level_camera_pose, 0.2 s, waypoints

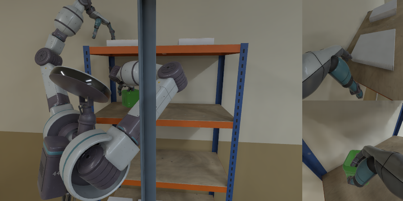R -205 229 1333, -34 78 53, 83 -2 56, 36, tips 22 28 153, 30 85 155, 6 85 154. L -329 -173 1311, 0 100 0, -79 0 -62, 119, tips 21 14 152, 30 -130 154, 6 -130 154. Camera 1705, 0 21 98, 100 1 0
R449557583466578553583498556036t500500500i500500500m500500500 L418457578500600500421500438119t500500500i500500500m500500500

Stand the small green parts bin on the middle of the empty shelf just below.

R448557583466578552582498557036t500502500i500499500 L417457577
